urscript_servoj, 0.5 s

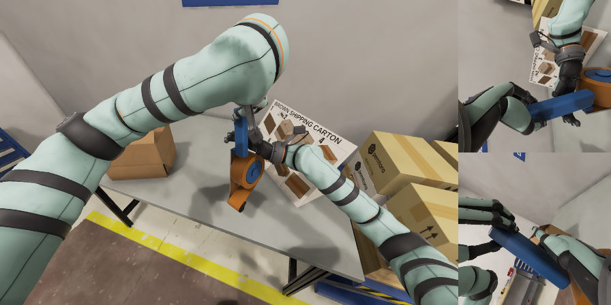R joints 46 40 -27 109 121 -38 74, 475 -3 326, -37 89 28, 86 44 -24, 0, tips 54 80 67, 19 67 88, 4 71 94. L joints 101 27 -48 102 96 -133 66, 501 -29 386, 49 42 -76, -65 76 0, 16, tips 12 -24 104, 17 -52 105, 4 -53 105. Torso joints 234. Base. Head 0 33. Camera 156 -1 567, 76 0 -66, 0 -100 0
servoj([0.7981, 0.6968, -0.4796, 1.8977, 2.1150, -0.6553, 1.2994]) # right
rq_move(255) # right
set_thumb([0.054, 0.080, 0.067]) # right
set_index([0.019, 0.067, 0.088]) # right
set_middle([0.004, 0.071, 0.094]) # right
servoj([1.7680, 0.4696, -0.8349, 1.7883, 1.6687, -2.3188, 1.1493]) # left
rq_move(204) # left
set_thumb([0.012, -0.024, 0.104]) # left
set_index([0.017, -0.052, 0.105]) # left
set_middle([0.004, -0.053, 0.105]) # left
set_torso([0.234])
set_base([0.000, 0.000, 0.0000])
set_head([0.0005, 0.5744])

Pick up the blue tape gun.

servoj([0.8007, 0.7177, -0.4973, 1.9445, 2.0750, -0.6175, 1.3391]) # right
set_index([0.019, 0.064, 0.086]) # right
set_middle([0.004, 0.067, 0.092]) # right
servoj([1.7680, 0.4698, -0.8324, 1.7891, 1.6675, -2.3176, 1.1506]) # left
rq_move(251) # left
set_thumb([0.017, -0.055, 0.090]) # left
set_index([0.017, -0.030, 0.095]) # left
set_middle([0.004, -0.043, 0.101]) # left
set_base([0.000, 0.000, -0.0001])
set_head([0.0025, 0.5742])
